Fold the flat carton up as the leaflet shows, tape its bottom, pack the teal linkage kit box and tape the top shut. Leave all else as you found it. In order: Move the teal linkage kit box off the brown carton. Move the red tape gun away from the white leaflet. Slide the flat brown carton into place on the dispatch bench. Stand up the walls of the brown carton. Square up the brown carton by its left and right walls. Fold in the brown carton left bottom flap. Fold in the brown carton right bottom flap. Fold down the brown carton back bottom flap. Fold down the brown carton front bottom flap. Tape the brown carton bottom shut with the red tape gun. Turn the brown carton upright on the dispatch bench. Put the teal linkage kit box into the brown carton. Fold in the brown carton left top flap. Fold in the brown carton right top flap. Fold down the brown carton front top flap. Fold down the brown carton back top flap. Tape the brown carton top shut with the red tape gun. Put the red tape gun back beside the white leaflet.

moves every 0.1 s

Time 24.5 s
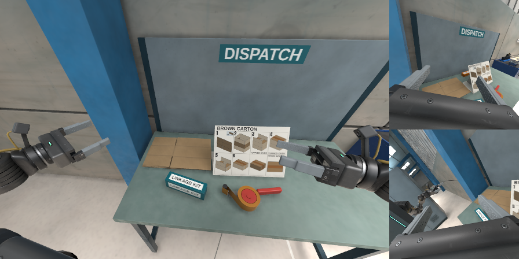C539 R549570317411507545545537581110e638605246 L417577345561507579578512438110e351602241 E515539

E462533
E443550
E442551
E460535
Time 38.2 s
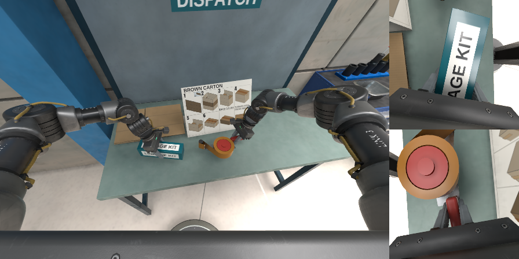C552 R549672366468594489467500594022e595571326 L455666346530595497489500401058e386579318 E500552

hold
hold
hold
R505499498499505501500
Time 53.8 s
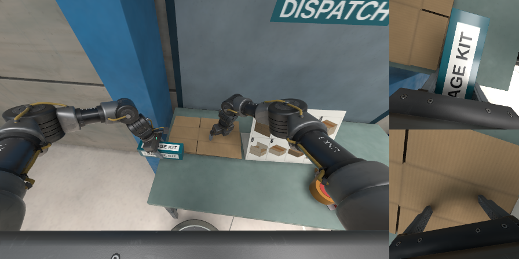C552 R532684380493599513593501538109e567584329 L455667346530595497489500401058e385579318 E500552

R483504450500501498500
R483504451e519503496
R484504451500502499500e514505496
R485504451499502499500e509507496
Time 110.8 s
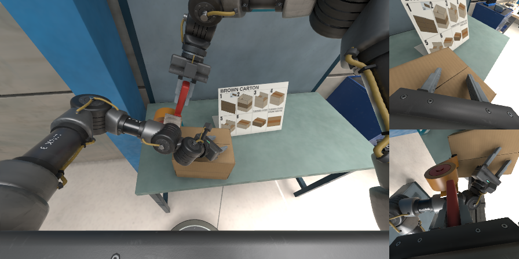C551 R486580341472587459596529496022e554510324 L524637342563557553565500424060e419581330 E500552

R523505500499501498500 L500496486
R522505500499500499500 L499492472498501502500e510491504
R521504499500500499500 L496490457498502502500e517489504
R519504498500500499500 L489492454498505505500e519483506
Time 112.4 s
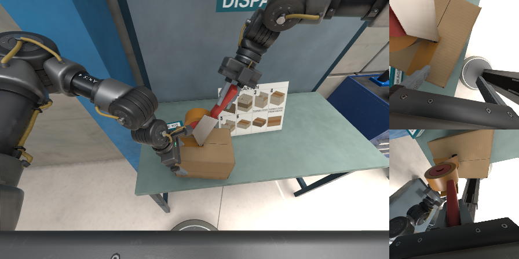C552 R519581339461583460591541495022e592513319 L483630319532594510514506401110e408542330 E500552

R534507497499500503500 L465501524495513515500
R537508498499500504500 L478504534495512514500
R538508498500500504500 L495506546496509512500
R539508498500500504500 L509511548497507509500e531500508
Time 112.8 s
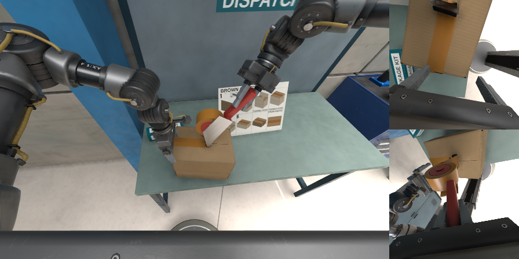C551 R532583338454579460587549496022e605516315 L476632333517599501498501400110e407539330 E500552

R539508498500500504500 L513515544499505506500e532505508
R539509498500500504500 L510518531500503504500e526509506
R537509497500500504500 L505520515e514512504
R537510496500500505500 L501516504
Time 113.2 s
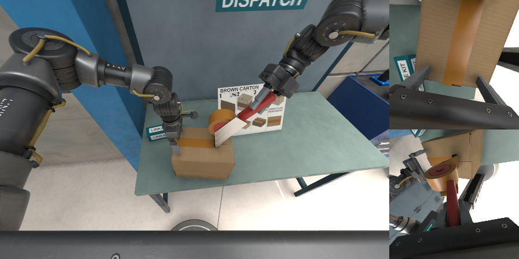C552 R546585337446574461582557496022e616519308 L479638343512599499494500400110e417542332 E500552

R537511497500500505500
R538512498500500505500
R539512499500500505500e516503485 L500505500500500500500
R539512499500500505500e514504487
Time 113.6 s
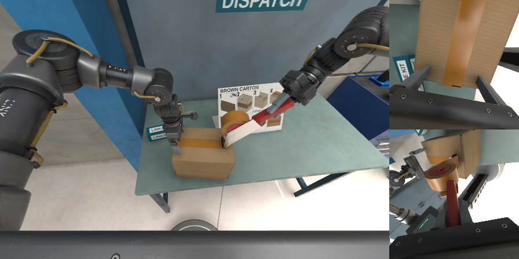C551 R561588337438568461574567496022e626523302 L479639343512599499494500400110e417542333 E500552

R536511499500500504500e511507491
R534510499500500504500e509508494
R532510499500500504500e507509496
R529512500500500504500
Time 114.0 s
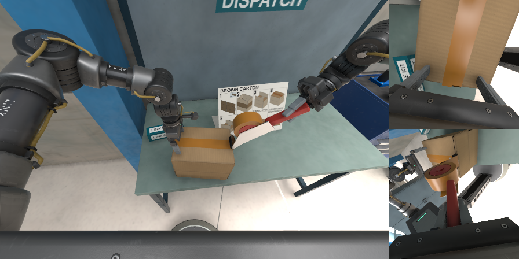C551 R574592336432562461568573497022e630527299 L479639343512599499494500400110e417542333 E500552

R525514500500500505500
R519516501501500507500e504513501
R513517500501500509500e505520502
R505516500500500509500e505519502
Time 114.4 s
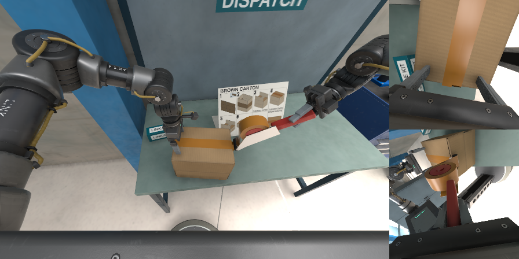C551 R581599335427557462563578497022e632532299 L479639343512599499494500400110e417542332 E500552

R495513501500500508500e504518501
R491511502500500507500
R492511501 L500505500
R494512501501500507500
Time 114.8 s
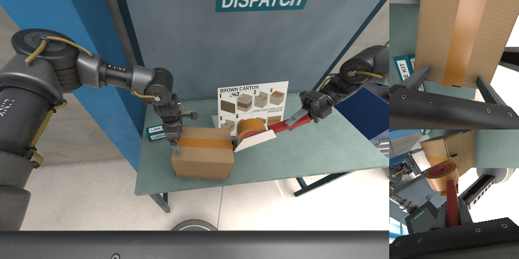C551 R580604336426555462561579496022e632536300 L479638343511599499494500400110e417542332 E500552

R495514501
R496515501
R496514500500500508500
R492507500500500505500
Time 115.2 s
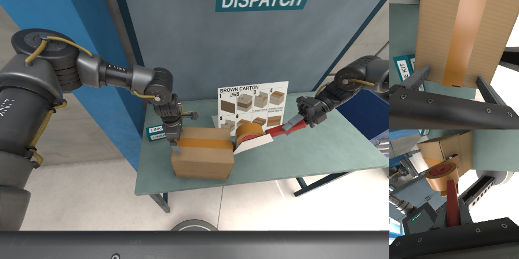C551 R580610336425555462560580496022e632540300 L479638343511599499494500400110e417542332 E500552

R486495501500499501500
R479485502500499496500 L500505500
R474479502499500492500
R471478502499500491500
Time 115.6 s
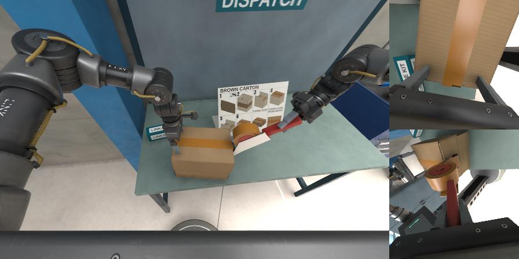C551 R574606336434565461571570496022e631537301 L479638344511599499494500400110e417542332 E500552

R470479502499500490500
R472483502499500491500
R474486502500500493500
R486488501500500497500
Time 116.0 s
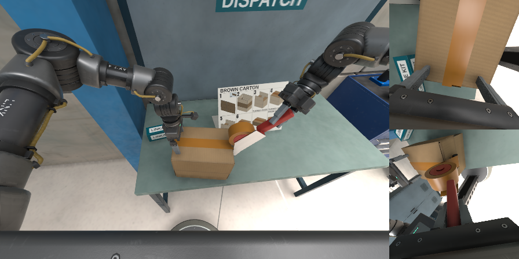C551 R566600336448576460583555496022e626531305 L479638344511599499494500400110e417542333 E500552

R504488501e501489495
R520488500
R529490499
R524492499
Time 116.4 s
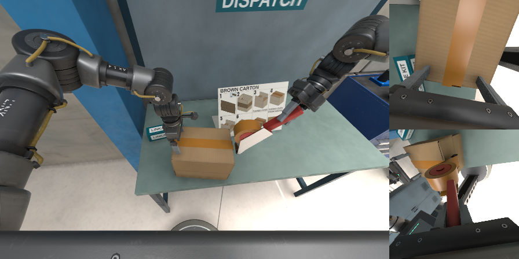C551 R572597336446574461582558496022e626527303 L479639344512599499494500400110e417542332 E500552

R512495500
hold
hold
hold
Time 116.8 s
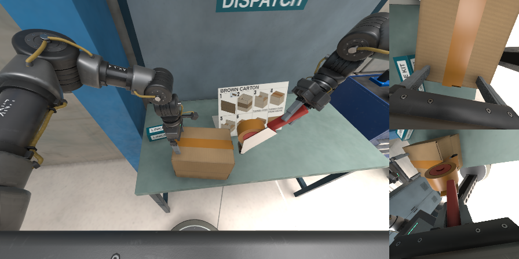C551 R575596336446575461582557496022e627525302 L479639343512599499494500400110e417542332 E500552

hold
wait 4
R509503507504501504500
R519508514509501506500
R532514521514501508500
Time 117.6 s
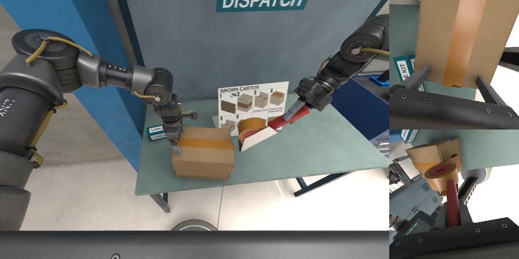C551 R578597338444575465580560498022e629527300 L479639343512599499494500400110e418542332 E500552

R539517525517501509500
R542518528518501510500
R542519527519502510500e515523489
R538521524519501510500e516527489
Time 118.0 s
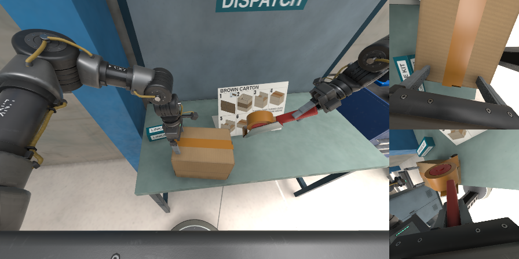C551 R593604348434573483573568512022e634533296 L479639343512599499494500400110e417542332 E500552

R533525519520501509500e517530485
R524530513520501508500e519532479
R516535507520501507500e522536474
R506542499521500506500e522537467
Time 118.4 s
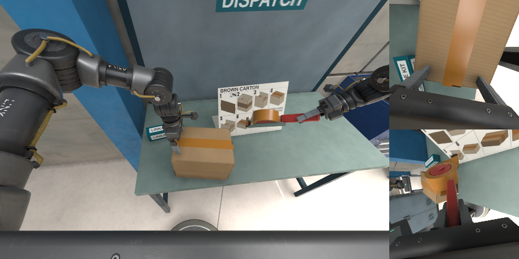C551 R603614353428569501567569527022e641545289 L479638343512599499494500400110e417542332 E500552

R499547492521500506500
R494549487521500505500
R491550485522499505500
R490550484522499505500
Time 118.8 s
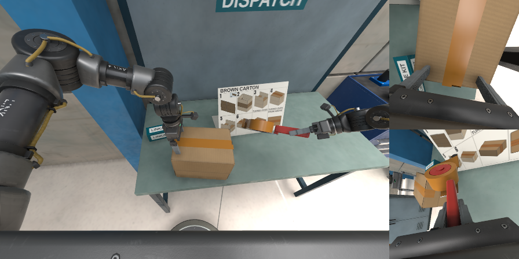C551 R603635350424561521563562547022e648559276 L479638344512599499494500400110e417542332 E500552

R490550483521500505500
R495550483521501503500
R501548484521503501500
R512542485520505498500
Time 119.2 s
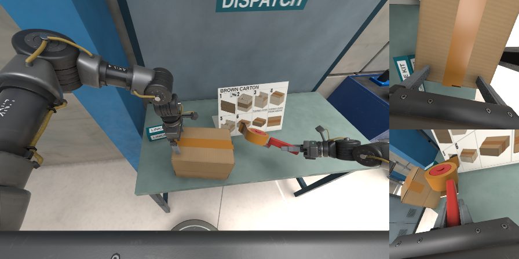C551 R601655344423551538562548562022e649571269 L479639343512599499494500400110e417542332 E500552

R523536486518508496500
R536527487516511493500
R543521489514513492500
R548515491513513491500
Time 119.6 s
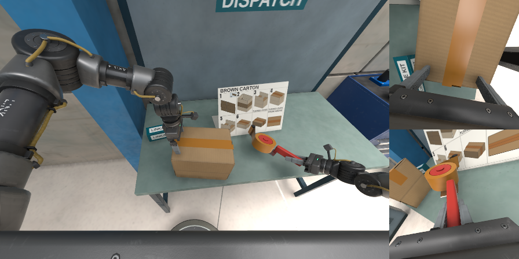C551 R614667339434547558574529561022e650578262 L479639343512599499494500400110e417542332 E500552

R548514491512513490500
R549513491511514490500
R548513492511514491500e495519491
R541519493510512493500e489529496
